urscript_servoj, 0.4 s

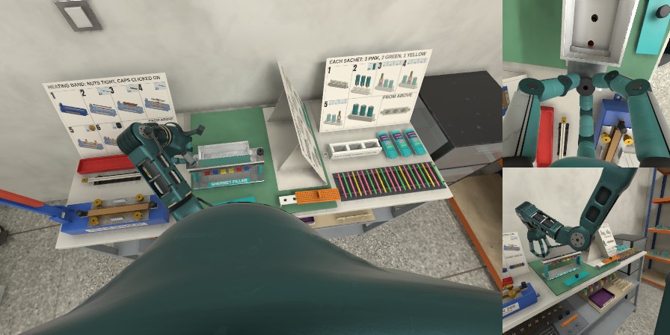R joints -32 24 96 -39 -94 -142, 500 156 163, 2 -17 -99, -93 36 -8, 18, tips 0 -18 151, 15 9 151, -14 8 151. Torso joints 748. Base. Head -7 62. Camera 93 -8 824, 47 -6 -88, -12 -99 0
servoj([-0.5617, 0.4133, 1.6833, -0.6842, -1.6387, -2.4773])
rq_move(225)
set_thumb([0.000, -0.018, 0.151])
set_index([0.015, 0.009, 0.151])
set_middle([-0.014, 0.008, 0.151])
set_torso([0.748])
set_base([0.000, 0.000, 0.0000])
set_head([-0.1215, 1.0818])

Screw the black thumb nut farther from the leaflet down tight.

servoj([-0.5671, 0.5347, 1.4712, -0.8344, -1.8452, -2.1320])
rq_move(248)
set_thumb([0.000, -0.016, 0.150])
set_index([0.012, 0.007, 0.149])
set_middle([-0.012, 0.006, 0.149])
set_base([0.000, 0.000, -0.0002])
